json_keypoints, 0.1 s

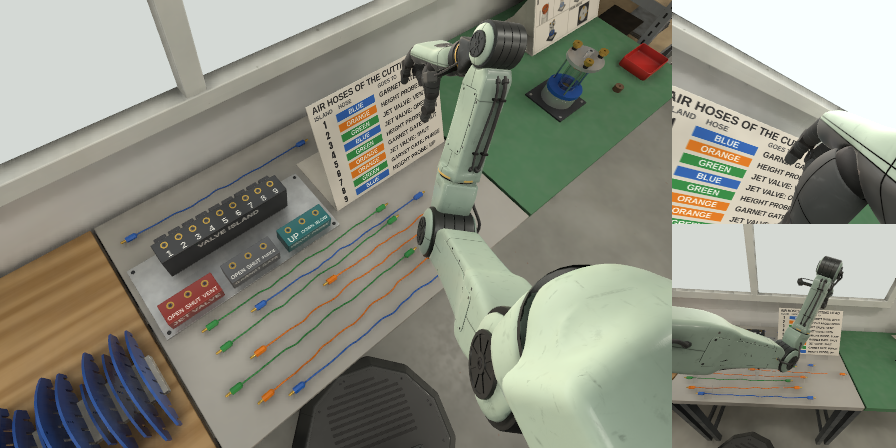R 666 -184 310, 4 3 -100, 100 1 4, 64, tips 20 -2 149, 20 110 150, 8 53 90, -13 48 80. Base. Camera 101 243 948, 42 -21 -88, -32 -95 7
{"arm": {"points": [661.8, -187.0, 429.7, 624.3, -184.1, 308.2, 708.6, -183.3, 311.5], "thumb": [19.8, -2.1, 148.9], "index": [19.6, 110.3, 150.1], "middle": [7.9, 52.5, 89.7], "ring": [-13.1, 48.2, 79.8]}, "base": [0.0, 0.0, 0.000]}

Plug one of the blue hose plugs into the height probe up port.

{"arm": {"points": [660.2, -138.8, 419.3, 632.7, -133.1, 297.5, 702.9, -131.3, 302.0], "thumb": [19.8, 8.9, 148.9], "index": [19.5, 99.3, 147.1], "middle": [7.7, 52.8, 90.0], "ring": [-13.1, 48.2, 80.3]}}
